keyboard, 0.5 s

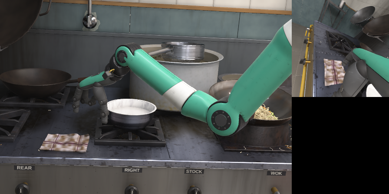R -166 487 1399, -5 100 6, -85 -7 52, 72, tips 21 -5 153, 21 121 155, 9 54 93. Camera 1442, 2 29 96, 100 -6 0

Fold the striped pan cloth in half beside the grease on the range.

> d67 r42 s49 e16 j3 z12 thumb 1 -7 -1 index 1 7 -1
